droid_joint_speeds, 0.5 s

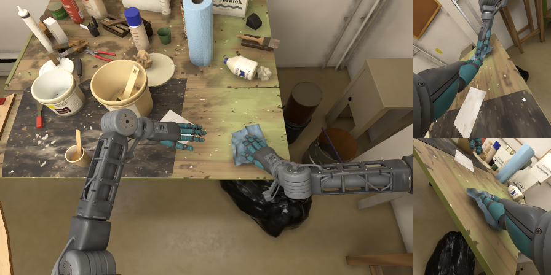R joints 76 17 -106 101 27 -62 78, 496 78 776, 13 -2 -99, 88 46 11, 29, tips 55 104 75, 27 142 96, 5 155 101, -17 142 101. L joints 32 56 -24 85 96 -80 -71, 541 371 855, 10 -3 -99, -20 98 -5, 29, tips 56 -104 74, 27 -143 97, 4 -153 101, -17 -145 98. Torso joints 357. Base. Camera 193 232 1587, 46 4 -89, 1 -100 -4

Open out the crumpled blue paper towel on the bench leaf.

[-0.07, -0.12, 0.05, -0.04, -0.05, -0.29, 0.22, 0.84, 0.000, 0.000, 0.000, -0.002, 0.002, 0.004, -0.001, -0.003, -0.001, 0.001, -0.003, 0.000, 0.00, 0.00, 0.00, 0.00, 0.00, 0.00, 0.00, 0.70, 0.000, 0.000, 0.000, 0.000, 0.000, 0.000, 0.000, 0.000, 0.000, 0.000, 0.000, 0.000, 0.000, 0.000, 0.000, 0.000]
